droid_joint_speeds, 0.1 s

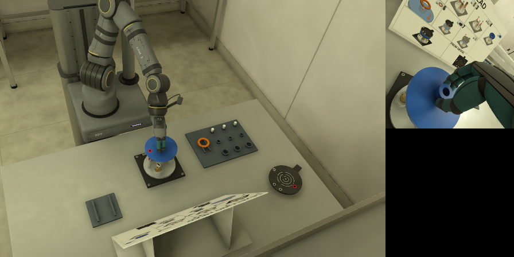R joints 44 -26 69 133 -7 30 56, 391 129 132, 2 2 -100, 93 -36 1, 23, tips 14 21 104, 20 58 105, 6 56 105. Torso joints 539. Base. Camera 1074 -185 1085, -56 36 -75, 42 90 12

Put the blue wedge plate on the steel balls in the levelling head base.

[0.13, 0.03, 0.13, -0.03, -0.03, -0.03, 0.04, 0.90, 0.000, 0.000, 0.000, 0.000, 0.000, 0.000, 0.000, 0.000, 0.000, 0.000, 0.000, 0.000, 0.00]
